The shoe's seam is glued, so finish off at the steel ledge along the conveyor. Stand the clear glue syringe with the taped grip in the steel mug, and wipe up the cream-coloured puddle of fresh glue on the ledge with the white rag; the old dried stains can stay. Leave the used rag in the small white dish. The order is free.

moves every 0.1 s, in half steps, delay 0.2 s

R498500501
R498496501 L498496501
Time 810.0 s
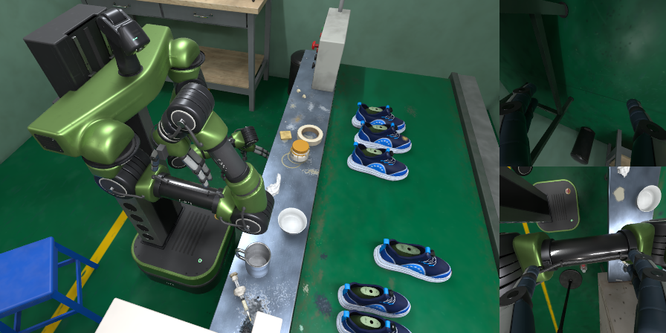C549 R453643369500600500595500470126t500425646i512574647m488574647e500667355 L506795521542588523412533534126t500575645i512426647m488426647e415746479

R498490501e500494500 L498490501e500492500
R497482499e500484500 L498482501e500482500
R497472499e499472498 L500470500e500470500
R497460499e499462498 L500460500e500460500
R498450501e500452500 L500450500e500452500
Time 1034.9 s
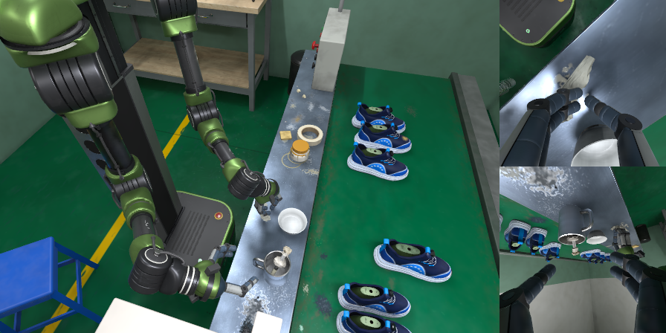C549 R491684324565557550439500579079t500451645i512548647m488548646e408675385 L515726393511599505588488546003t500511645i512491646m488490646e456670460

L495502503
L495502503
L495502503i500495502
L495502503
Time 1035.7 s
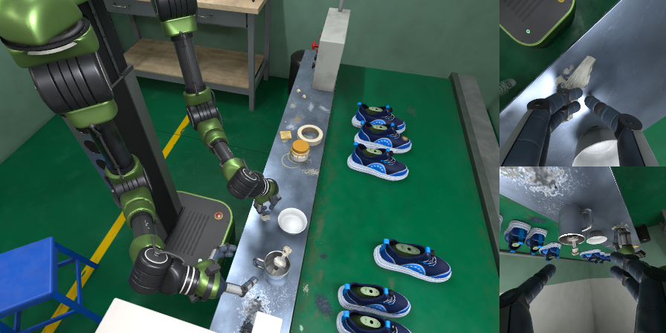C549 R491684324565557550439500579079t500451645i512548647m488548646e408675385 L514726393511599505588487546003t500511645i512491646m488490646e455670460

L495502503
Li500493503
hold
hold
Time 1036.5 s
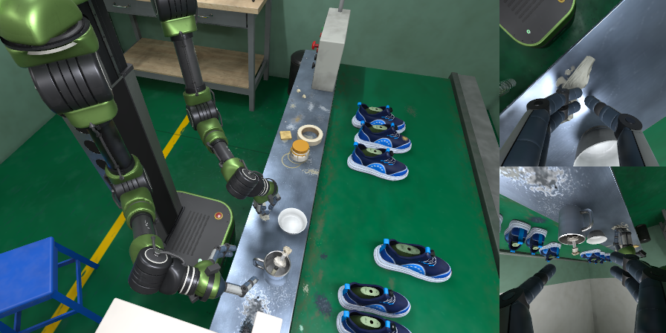C549 R491684324565557550439500579079t500451645i512548647m488548646e408675385 L514726393511599505588487546003t500511645i512491646m488490646e455670460

L494502502
L496504501
L496504501i500492502
L496504501
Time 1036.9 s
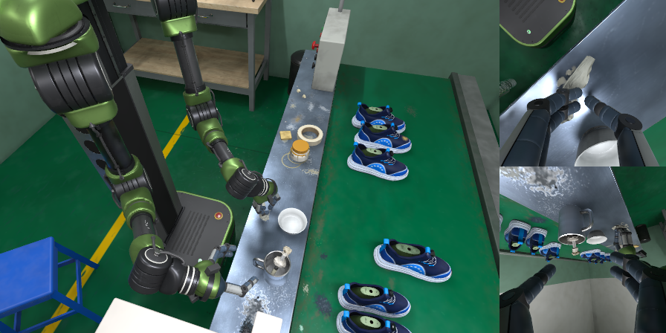C549 R491684324565557550439500579079t500451645i512548647m488548646e408675385 L514726393511599505588487546004t500511645i512491647m488490646e455670460

L494502499i500492503
Li500492503
L494502499
L496504498500500500500
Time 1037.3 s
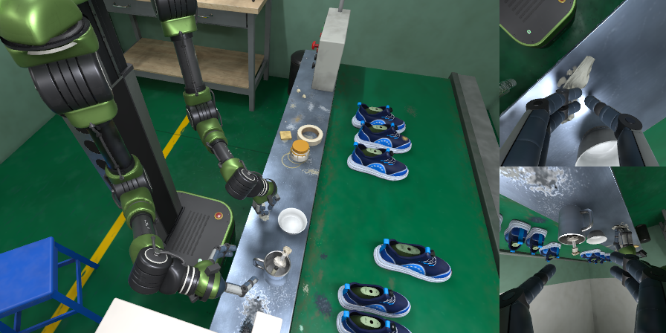C549 R491684324565557550439500579079t500451645i512548647m488548646e408675385 L513726393511599505588487546004t500511645i512490646m488490646e455670460

hold
L496502498
hold
L496502498
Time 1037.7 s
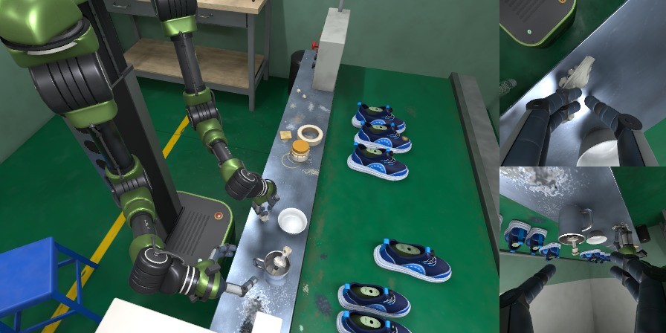C549 R491684324565557550439500579079t500451645i512548647m488548646e408675385 L513726392511599506588487546004t500511645i512490646m488490646e455670459

hold
L498502497
Li500492503
hold
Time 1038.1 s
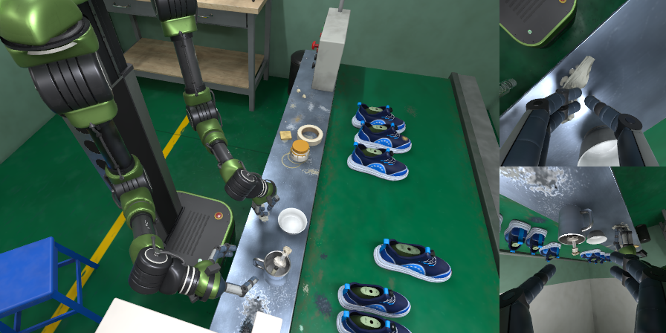C549 R491684324565557550439500579079t500451645i512548647m488548646e408675385 L513726392511599506588487546004t500511645i512490646m488490646e455670459

L499502498
L499502498
L501502497i500493503
hold
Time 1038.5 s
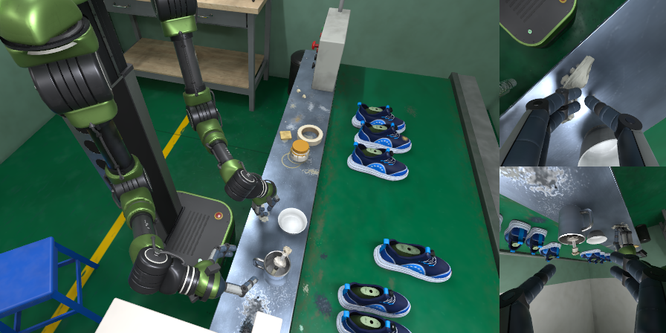C549 R491684324565557550439500579079t500451645i512548647m488548646e408675385 L513726392511599506588487546004t500511645i512490647m488490646e455670459

L501502497
hold
L501502497
Li500494503
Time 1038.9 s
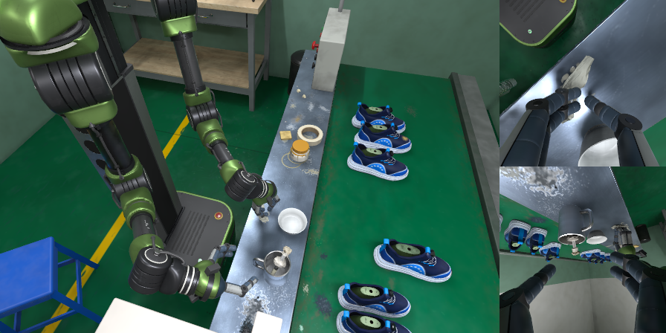C549 R491684324565557550439500579079t500451645i512548647m488548646e408675385 L513726391511599506588487546004t500511645i512489647m488490646e456670458

L501502497
hold
L502502499i500495502
L502502499
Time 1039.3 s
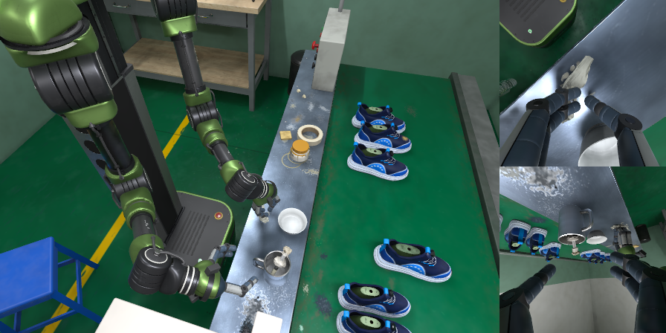C549 R491684324565557550439500579079t500451645i512548647m488548646e408675385 L513726391511599506588487546004t500511645i512489647m488490646e456670458

hold
L502500499
L502502499i500496501
L503502501i500497501
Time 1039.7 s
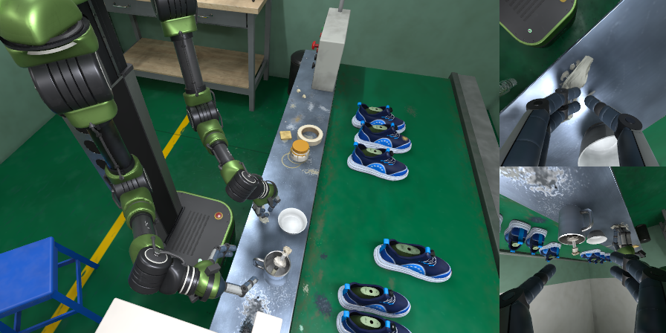C549 R491684324565557550439500579079t500451645i512548647m488548646e408675385 L513726390511599506588488546005t500511645i512488648m488490646e456669458

hold
L503500501i500498501
hold
L503502501i500499500
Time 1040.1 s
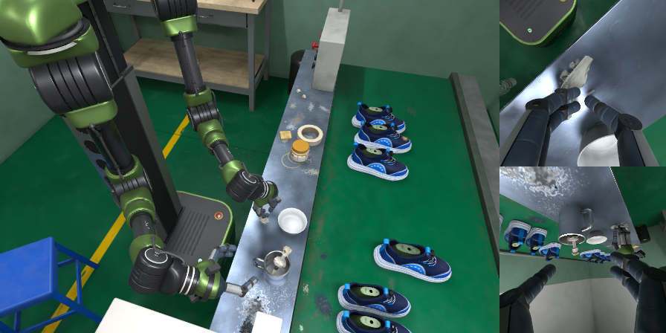C549 R491684323565557550439500579079t500451645i512548647m488548646e408675385 L514726390511599506588488546005t500511645i512488648m488490646e456669457

hold
L502502503i500500501
Li500501500
L502500503
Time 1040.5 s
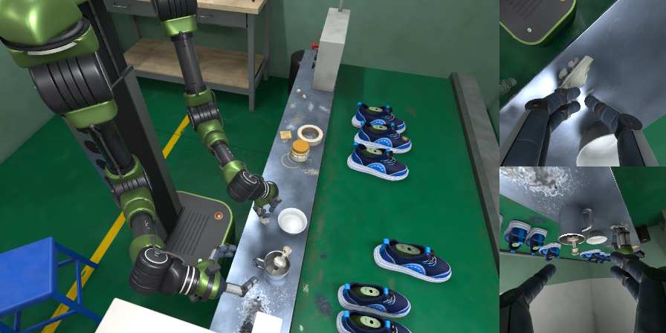C549 R491684323565557550439500579079t500451645i512548647m488548646e408675385 L514726390511599506588488546005t500511645i512488647m488490646e456669457

L502502503
Li500501500
L501500504
L502500506
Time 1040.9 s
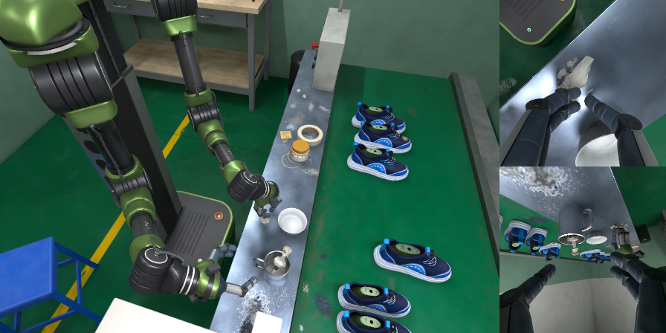C549 R491684324565557550439500579079t500451645i512548647m488548646e408675385 L515726390511599506588488546004t500511645i512489647m488490646e456669457

hold
L502502506
hold
L501502504
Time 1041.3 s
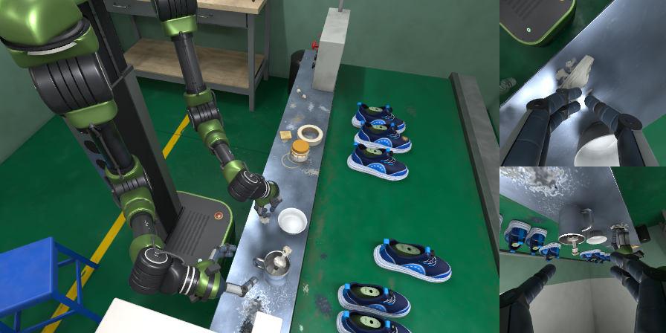C549 R491684324565557550439500579079t500451645i512548647m488548646e408675385 L515726391511599506588488546004t500511645i512490647m488490646e456669458

L501502504
L502500506
hold
L502502506
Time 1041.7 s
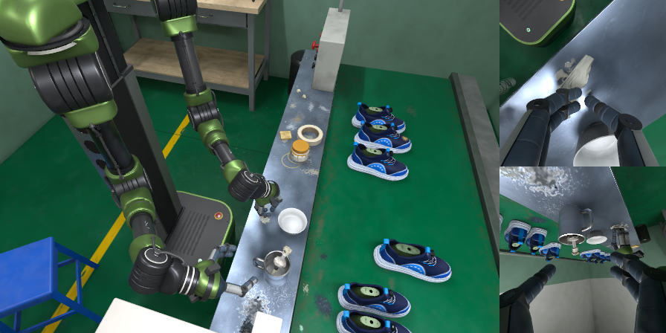C549 R491684323565557550439500579079t500451645i512548647m488548646e408675385 L515726391511599506588488546004t500511645i512490647m488490646e456669458

hold
L499502506
hold
L499502506
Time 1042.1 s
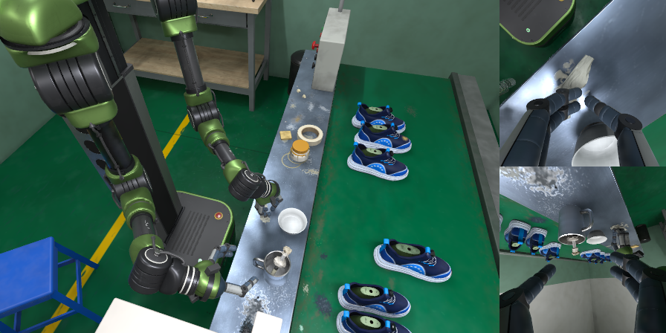C549 R491684324565557550439500579079t500451645i512548647m488548646e408675385 L516726391511599506588488546004t500511645i512490647m488490646e456670458

L499500506
hold
hold
hold
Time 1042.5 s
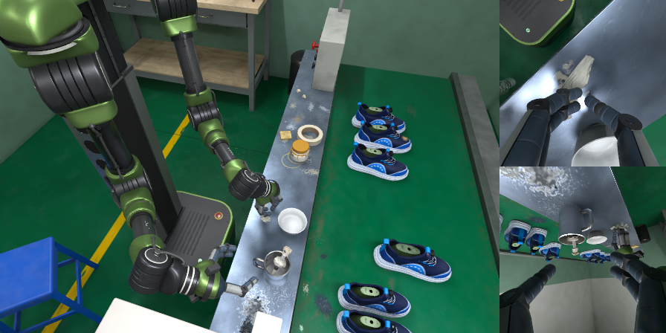C549 R491684323565557550439500579079t500451645i512548647m488548646e408675385 L516726392511599506588488546003t500511645i512491646m488490646e456670459

hold
Li500498501
L498502504
hold
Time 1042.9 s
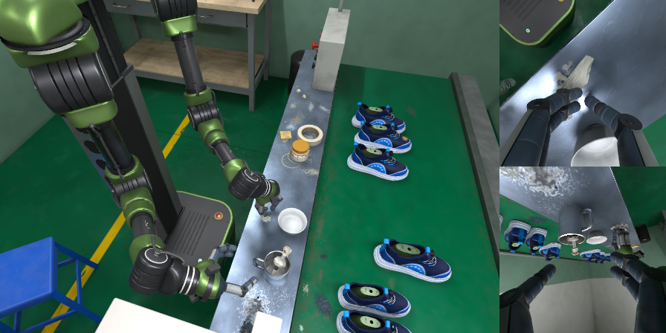C549 R491684323565557550439500579079t500451645i512548647m488548646e408675385 L516726392511599506588487546003t500511645i512491646m488490646e456670459

L499502506
hold
L497502507i500497501
hold
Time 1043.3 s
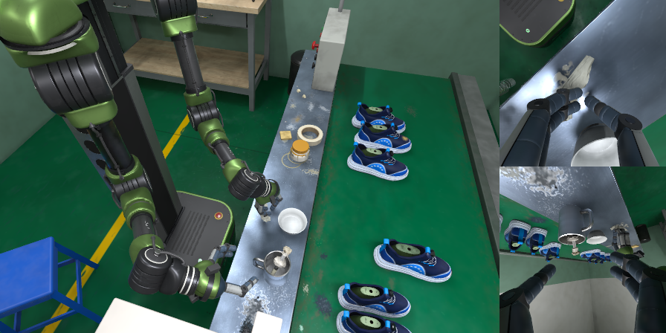C549 R491684323565557550439500579079t500451645i512548647m488548646e408675385 L515726392511599506588487546003t500511645i512491646m488490646e456670459

hold
L496500505
L496502505i500496501
hold
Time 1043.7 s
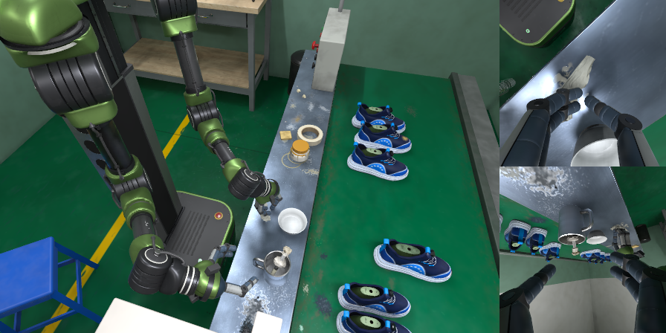C549 R491684324565557550439500579079t500451645i512548647m488548646e408675385 L515726393511599506588487546003t500511645i512491646m488490646e456670459

L495502503i500496502
hold
L495502503
L495502503
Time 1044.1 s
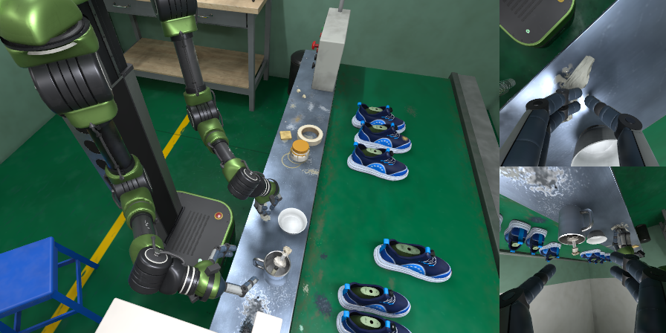C549 R491684324565557550439500579079t500451645i512548647m488548646e408675385 L515726393511599506588487546003t500511645i512491646m488490646e456670460

Li500495502
L495502503m500499501
L495502503
L493502504
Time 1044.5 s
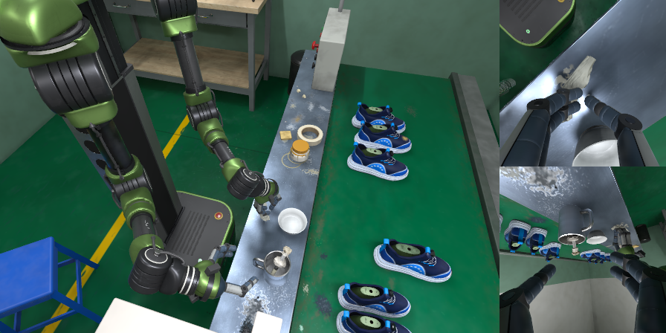C549 R491684324565557550439500579079t500451645i512548647m488548646e408675385 L515726393511599506588487546003t500511645i512491646m488490646e455670460

Li500494503
L495502503
L494504502m500498501
hold
